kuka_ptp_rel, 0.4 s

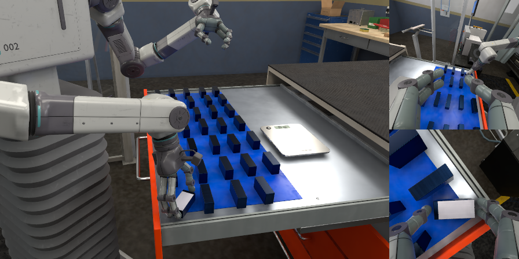R joints 69 13 -93 76 -122 69 -32, 524 66 27, 25 5 -97, 19 -98 0, 86, tips 0 -52 146, 12 51 147, -12 51 147. L joints -19 30 52 121 -81 85 -132, 389 428 343, 67 -62 -40, -63 -76 13, 38, tips 0 28 145, 12 -27 147, -12 -27 147. Torso joints 414. Camera 879 -396 514, -51 73 -45, 82 57 1

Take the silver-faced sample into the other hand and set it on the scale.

R: PTP_REL {A1 -0.09, A2 -0.01, A3 -0.06, A4 -0.13, A5 -0.05, A6 -0.14, A7 -0.04}
R: GRIP(83.6)
R: SET_thumb({thumb_x 0.0, thumb_y 4.1, thumb_z 0.0})
R: SET_index({index_x 0.0, index_y -2.7, index_z 0.0})
R: SET_middle({middle_x 0.0, middle_y -2.7, middle_z 0.0})
L: PTP_REL {A1 -0.04, A2 -0.09, A3 -0.07, A4 0.04, A5 -0.06, A6 -0.05, A7 -0.05}
L: GRIP(38.5)
